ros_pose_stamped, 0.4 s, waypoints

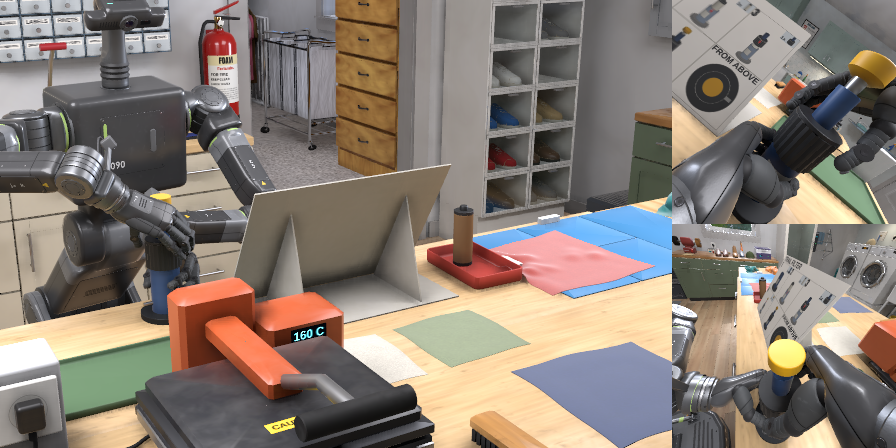R 500 -156 987, -37 33 -87, 68 73 -1, 78, tips 15 0 124, 21 93 125, 3 93 125, -13 93 121, -28 94 107. L 504 -166 906, 51 -81 -28, -85 -53 -1, 38, tips 16 -21 124, 22 -73 125, 5 -76 125, -12 -80 121, -27 -88 110. Base. Camera 1957 -902 1539, -74 59 -31, 62 78 0
right_pose: {position: {x: 0.5003, y: -0.1560, z: 0.9870}, orientation: {x: -0.357, y: -0.898, z: -0.091, w: 0.240}}
right_gripper: {position: 0.0778}
right_thumb: {thumb_x: 0.0153, thumb_y: 0.0004, thumb_z: 0.1244}
right_index: {index_x: 0.0212, index_y: 0.0928, index_z: 0.1254}
right_middle: {middle_x: 0.0035, middle_y: 0.0935, middle_z: 0.1254}
right_ring: {ring_x: -0.0128, ring_y: 0.0933, ring_z: 0.1214}
right_little: {little_x: -0.0276, little_y: 0.0944, little_z: 0.1073}
left_pose: {position: {x: 0.5040, y: -0.1664, z: 0.9062}, orientation: {x: 0.699, y: -0.392, z: 0.526, w: 0.285}}
left_gripper: {position: 0.0382}
left_thumb: {thumb_x: 0.0159, thumb_y: -0.0214, thumb_z: 0.1238}
left_index: {index_x: 0.0217, index_y: -0.0729, index_z: 0.1253}
left_middle: {middle_x: 0.0049, middle_y: -0.0763, middle_z: 0.1246}
left_ring: {ring_x: -0.0124, ring_y: -0.0799, ring_z: 0.1208}
left_little: {little_x: -0.0272, little_y: -0.0875, little_z: 0.1097}
base: {forward: 0.0000, left: 0.0000, turn_left: 0.000}

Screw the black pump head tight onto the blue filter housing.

right_pose: {position: {x: 0.5005, y: -0.1529, z: 0.9876}, orientation: {x: 0.026, y: -0.965, z: 0.006, w: 0.261}}
right_gripper: {position: 0.0780}
right_thumb: {thumb_x: 0.0154, thumb_y: 0.0002, thumb_z: 0.1245}
right_index: {index_x: 0.0212, index_y: 0.0931, index_z: 0.1254}
right_middle: {middle_x: 0.0035, middle_y: 0.0933, middle_z: 0.1254}
right_ring: {ring_x: -0.0128, ring_y: 0.0934, ring_z: 0.1214}
right_little: {little_x: -0.0281, little_y: 0.0946, little_z: 0.1070}
left_pose: {position: {x: 0.5039, y: -0.1666, z: 0.9007}, orientation: {x: 0.702, y: -0.389, z: 0.522, w: 0.287}}
left_gripper: {position: 0.0235}
left_thumb: {thumb_x: 0.0174, thumb_y: -0.0544, thumb_z: 0.1129}
left_index: {index_x: 0.0208, index_y: -0.0534, index_z: 0.1202}
left_middle: {middle_x: 0.0039, middle_y: -0.0653, middle_z: 0.1226}
left_ring: {ring_x: -0.0114, ring_y: -0.0729, ring_z: 0.1198}
left_little: {little_x: -0.0274, little_y: -0.0886, little_z: 0.1097}
base: {forward: 0.0000, left: -0.0001, turn_left: 0.000}
